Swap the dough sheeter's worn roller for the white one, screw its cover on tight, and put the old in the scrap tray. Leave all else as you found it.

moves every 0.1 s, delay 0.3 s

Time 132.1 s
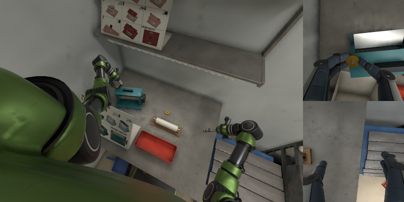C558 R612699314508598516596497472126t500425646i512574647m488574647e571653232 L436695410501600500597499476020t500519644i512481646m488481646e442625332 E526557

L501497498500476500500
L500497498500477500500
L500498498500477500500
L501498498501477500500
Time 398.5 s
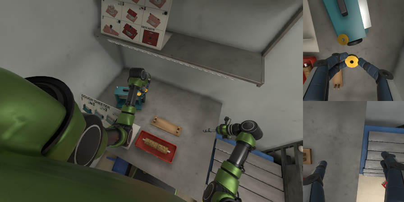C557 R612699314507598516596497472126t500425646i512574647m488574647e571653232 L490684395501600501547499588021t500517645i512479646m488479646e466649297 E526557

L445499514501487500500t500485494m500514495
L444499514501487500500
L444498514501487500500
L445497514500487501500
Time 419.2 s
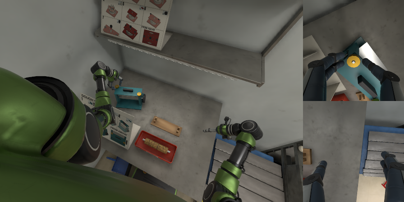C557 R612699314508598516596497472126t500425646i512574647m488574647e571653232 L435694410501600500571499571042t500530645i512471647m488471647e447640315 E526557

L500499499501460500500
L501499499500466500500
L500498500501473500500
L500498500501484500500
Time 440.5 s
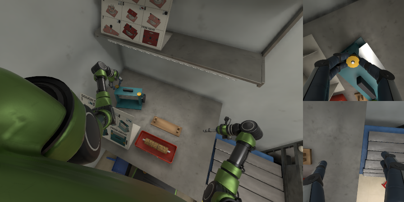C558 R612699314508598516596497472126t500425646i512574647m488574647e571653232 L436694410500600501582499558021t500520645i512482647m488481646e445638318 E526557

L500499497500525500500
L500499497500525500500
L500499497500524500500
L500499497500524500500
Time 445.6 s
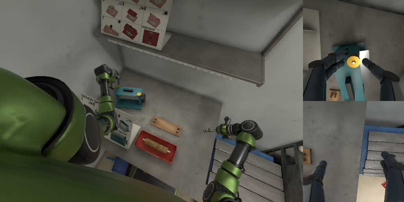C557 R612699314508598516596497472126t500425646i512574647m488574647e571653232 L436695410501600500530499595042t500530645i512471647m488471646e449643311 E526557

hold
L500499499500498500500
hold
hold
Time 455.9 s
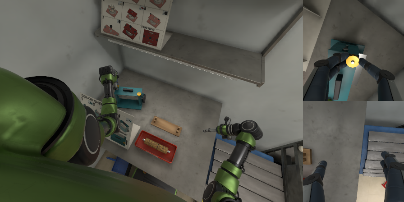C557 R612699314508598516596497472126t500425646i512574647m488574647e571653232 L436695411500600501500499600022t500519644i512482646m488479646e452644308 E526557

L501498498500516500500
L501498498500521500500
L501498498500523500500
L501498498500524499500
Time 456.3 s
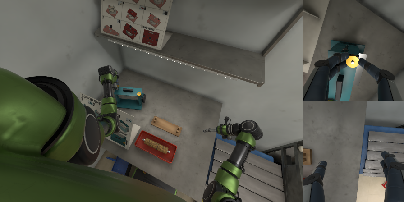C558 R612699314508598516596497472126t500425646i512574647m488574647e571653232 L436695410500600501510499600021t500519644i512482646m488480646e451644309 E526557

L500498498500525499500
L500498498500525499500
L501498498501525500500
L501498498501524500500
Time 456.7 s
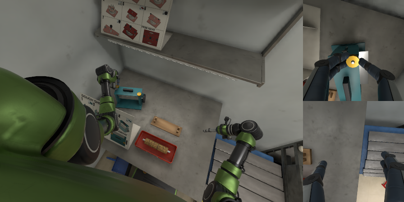C558 R612699314508598516596497472126t500425646i512574647m488574647e571653232 L436695410500600501537499593021t500520644i512483646m488480646e450643310 E526557

L501498498500524500500
L500498498500524500500
L500498498500525500500
L500498498500525500500
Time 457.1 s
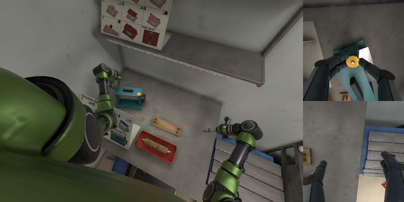C558 R612699314508598516596497472126t500425646i512574647m488574647e571653232 L436695410500600501562499579021t500520644i512483646m488480646e448641313 E526557

L500499498500525500500
L500498498500524500500
L500498497500524499500
L500498497500524499500
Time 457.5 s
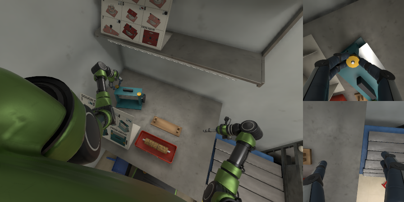C558 R612699314508598516596497472126t500425646i512574647m488574647e571653232 L435695410500600501580499560021t500520644i512483646m488480646e446639316 E526557

L500499497500525500500
L500499497500525500500
L500498497500525500500
L500498497499524500500
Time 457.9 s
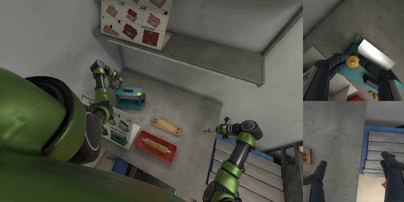C558 R612699314508598516596497472126t500425646i512574647m488574647e571653232 L435695410501600501595499532021t500520644i512483646m488480646e444634322 E526557

L500499497499524500500
L500499498500524500500
L500498497500524500500
L500498497500524500500
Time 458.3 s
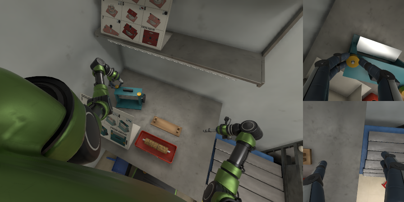C558 R612699314508598516596497472126t500425646i512574647m488574647e571653232 L435695410501600500600499504021t500520644i512483646m488480646e442630327 E526557

L499498497500525500500
L499498497500525500500
L499498497500525501500
L499498497499524501500
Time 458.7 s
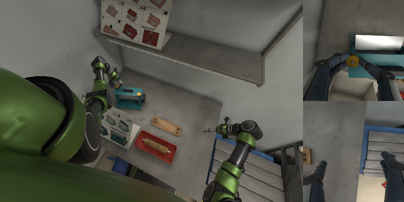C558 R612699314508598516596497472126t500425646i512574647m488574647e571653232 L435695411501600501598499479021t500520644i512483646m488480646e442626331 E526557

L499498497499521501500
L499498498499517500500
L499498498500511500500
hold
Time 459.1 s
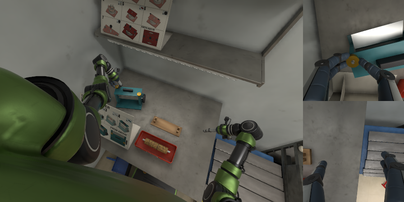C558 R612699314508598516596497472126t500425646i512574647m488574647e571653232 L435695411501600500587499451021t500520644i512483646m488480646e441620336 E526557

hold
hold
Lt500488496i500509497m500509497
Lt500496499i500503499m500503499
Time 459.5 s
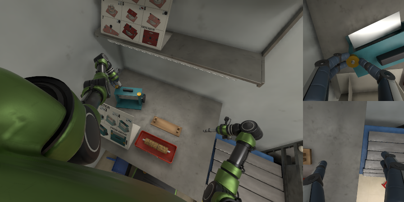C558 R612699314508598516596497472126t500425646i512574647m488574647e571653232 L435695411502600500581498441021t500520644i512483646m488480646e441616340 E526557

Lt500501500i500499500m500499500
Lt500502500i500498500m500498500
Lt500503500i500497500m500497500
Lt500503500i500496500m500496500
Lt500507500i500491500m500494500
Lt500507500m500495500
Lt500504500i500494500m500496500
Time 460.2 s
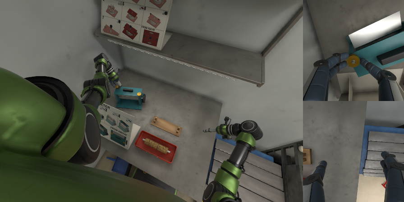C558 R612699314508598516596497472126t500425646i512574647m488574647e571653232 L435695411502600500581499441028t500524645i512480646m488478646e442616340 E526557

hold
L501499498500498500500
L501498498500492500500
L500498498500484500500
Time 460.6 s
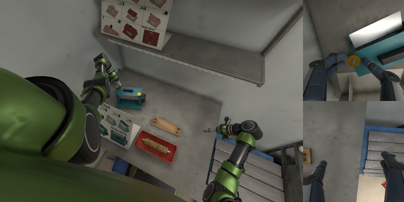C558 R612699314508598516596497472126t500425646i512574647m488574647e571653232 L435695411501600500581499441041t500530645i512472647m488472646e442615340 E526557

L500498499500474500500
L500499499500466500500
L500499498500461500500
L501499497500459500500
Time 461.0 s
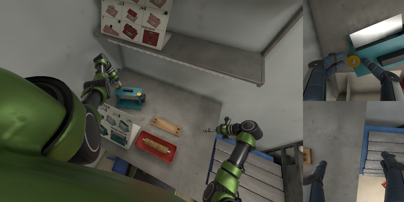C558 R612699314508598516596497472126t500425646i512574647m488574647e571653232 L435694411501600500587499450042t500530645i512471647m488471646e441619337 E526557

L501499498501459500500
L501499498501459500500
L501499498501459500500
L501498498500459500500
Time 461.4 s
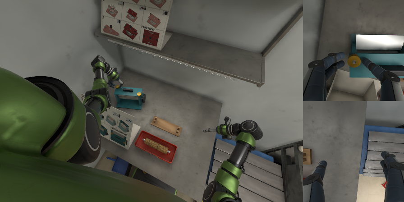C557 R612699314508598516596497472126t500425646i512574647m488574647e571653232 L435695411501600500600499493042t500530645i512471647m488471646e442628329 E526557

L501499498500459500500
L500499499500459500500
L500499499501459500500
L500499499501459500500
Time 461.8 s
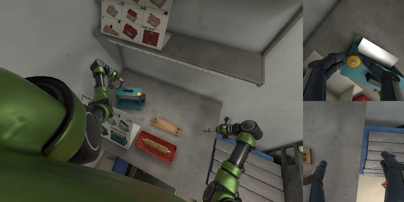C557 R612699314508598516596497472126t500425646i512574647m488574647e571653232 L435694410501600500591499540042t500530645i512471647m488471646e444636320 E526557

L501499498501459500500
L502499498500459500500
L501499498500459501500
L501499499500461501500
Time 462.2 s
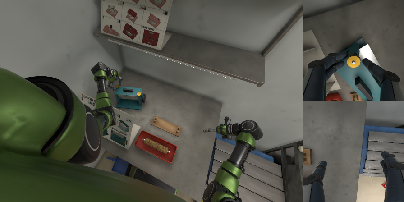C557 R612699314508598516596497472126t500425646i512574647m488574647e571653232 L435695410501600501567499575042t500530645i512471647m488471646e447640314 E526557

L501499499501466501500
L500498501501473500500
L500499500501484500500
hold
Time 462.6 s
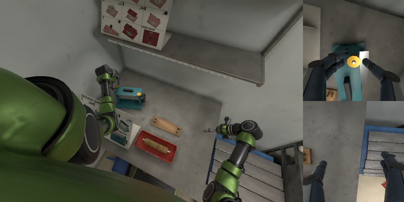C557 R612699314508598516596497472126t500425646i512574647m488574647e571653232 L436695410500600500519500598042t500530645i512471647m488471646e451644309 E526557

hold
hold
Lt500497500i500504500m500503500
Lt500496500i500505500m500504500
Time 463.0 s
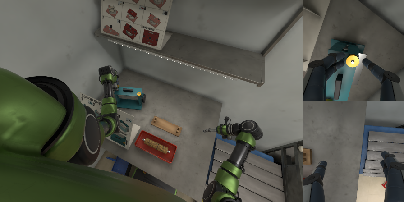C557 R612699314508598516596497472126t500425646i512574647m488574647e571653232 L436695411500600501501499600042t500530645i512471647m488471646e452644308 E526557

Lt500496500i500505500
Lt500496500i500505500m500504500
Lt500496500i500505500m500504500
Lt500496500i500505500
Lt500496500i500505500m500504500
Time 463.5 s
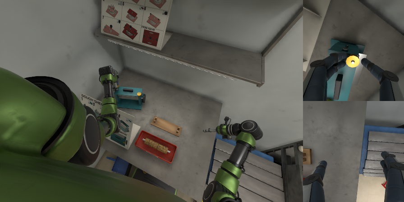C557 R612699314508598516596497472126t500425646i512574647m488574647e571653232 L436695411500600501501499600034t500526645i512476647m488475646e452644308 E526557

Lt500496500i500505500m500504500
Lt500501501i500500499
Lt500498499i500503499m500501500
Lt500491496i500508497m500505498
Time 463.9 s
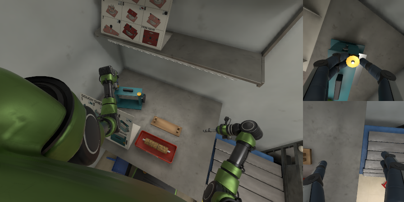C557 R612699314508598516596497472126t500425646i512574647m488574647e571653232 L436695411500600501501499600026t500523646i512480647m488480646e452644308 E526557

Lt500484494i500513496m500510497
Lt500483494i500514496m500512496
L500498499500504500500
L501498498500510500500
L501498498500516500500i500513495m500512496
L501498498500521500500
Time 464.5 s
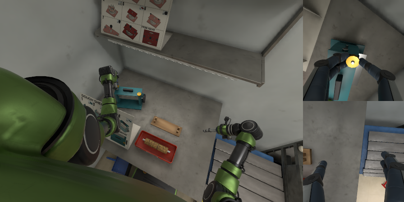C557 R612699314508598516596497472126t500425646i512574647m488574647e571653232 L436695410500600501501499600022t500520644i512482646m488480646e452644308 E526557

L501498498500523500500
L501498498500525500500
L501498498500525500500
L501498498500525500500
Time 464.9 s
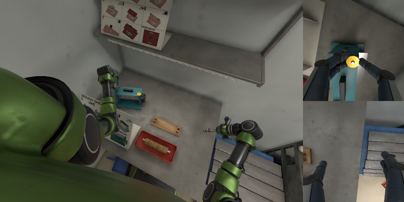C558 R612699314508598516596497472126t500425646i512574647m488574647e571653232 L436695410500600501519499598022t500520645i512482646m488481646e451644309 E526557

L501498498501524500500
L501498498501524499500
L500498498500524499500
L500498498500525499500
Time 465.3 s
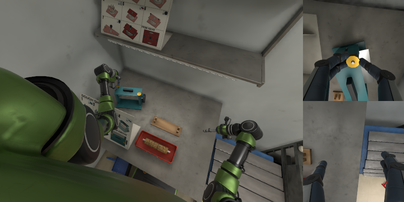C558 R612699314508598516596497472126t500425646i512574647m488574647e571653232 L436695410500600501547500588022t500520645i512482646m488481646e449642311 E526557

L501498498500525500500
L501498498500525500500
L501498498500524500500
L501498498500524500500
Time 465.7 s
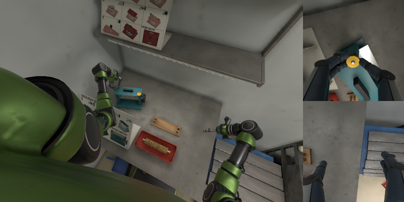C558 R612699314508598516596497472126t500425646i512574647m488574647e571653232 L436695410501600501573499569022t500520645i512482646m488481646e446640315 E526557

L500498498500524500500
L500498497500524500500
L500498497500524500500
L500498497500525500500
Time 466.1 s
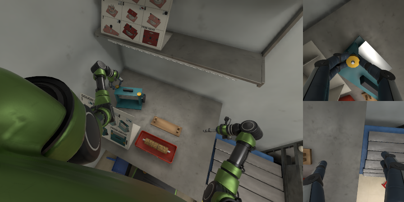C558 R612699314508598516596497472126t500425646i512574647m488574647e571653232 L436695410501600501589499545022t500520645i512482646m488481646e445636320 E526557

L500498497500525500500
R500499498 L500498497500525500500
L500498497500524500500
L500498498500524500500
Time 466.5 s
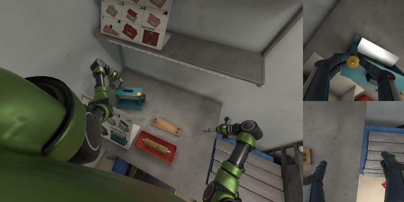C558 R612699314508598516596497472126t500425646i512574647m488574647e571653232 L435695410501600501598499521022t500520645i512482646m488481646e443633323 E526557

L500498498499524500500
L500498498499524500500
L500498497500524500500
L499498497500525500500
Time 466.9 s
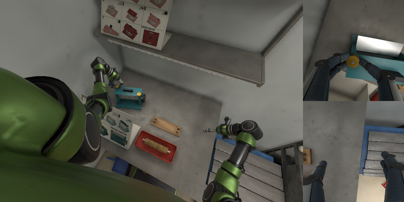C558 R612699314508598516596497472126t500425646i512574647m488574647e571653232 L435695411501600501599499489022t500520645i512482646m488481646e442627330 E526557

L499498497500525500500
L499498497500524500500
L499498497500521500500
L499498497500517501500
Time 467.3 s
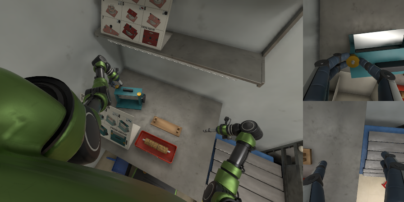C558 R612699314508598516596497472126t500425646i512574647m488574647e571653232 L435695411502600500592499461022t500521645i512483646m488481646e441621335 E526557

L499498497500511501500
hold
hold
hold
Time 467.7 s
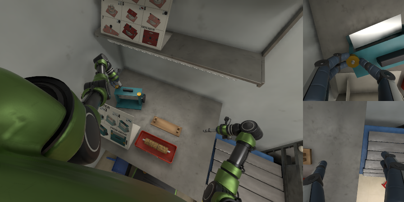C558 R612699314508598516596497472126t500425646i512574647m488574647e571653232 L435695411502600500582499443022t500520645i512482646m488481646e441617338 E526557

Lt500488496i500509497m500509497
Lt500496499i500503499m500503499
Lt500501500i500499500m500499500
Lt500502500i500498500m500498500
Lt500503500i500497500m500497500
Lt500504500i500496500m500496500
Lt500507500i500491500m500493500
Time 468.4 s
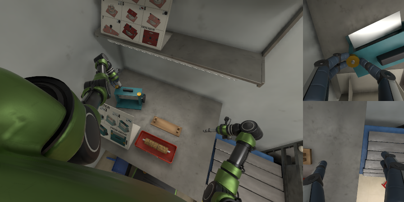C558 R612699314508598516596497472126t500425646i512574647m488574647e571653232 L435695411501600500580499441024t500522645i512481646m488480646e442616339 E526557

hold
L501498499t500503500i500495500
hold
L501498499500499500500
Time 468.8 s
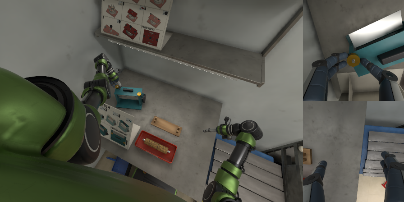C557 R612699314508598516596497472126t500425646i512574647m488574647e571653232 L435695411501600500581499441037t500528645i512475647m488474646e442617339 E526557

L501498499500492500500
L500499499500484500500
L500499498500473500500
L500499498500466500500
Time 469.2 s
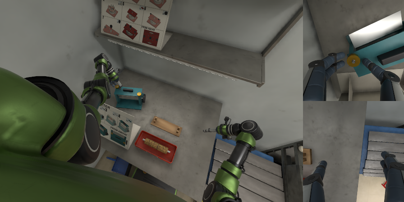C558 R612699314508598516596497472126t500425646i512574647m488574647e571653232 L435695411501600500581499442041t500530645i512472647m488472646e442616339 E526557

L500499498500461500500
L501499498500459500500
L501499498501459500500
L501498498501459500500
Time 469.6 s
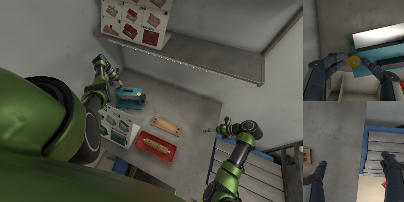C558 R612699314508598516596497472126t500425646i512574647m488574647e571653232 L435695411501600500595499469041t500530645i512472647m488472646e442624333 E526557

L501498498501459500500
L501499498500459500500
L501499498500459500500
L501499499501459500500
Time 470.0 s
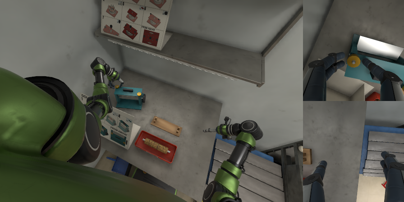C557 R612699314508598516596497472126t500425646i512574647m488574647e571653232 L435695410500600500598499517041t500530645i512472647m488472646e443633324 E526557

L500499499501459500500
L501499499501459500500
L501499498501460500500
L501499498501460500500
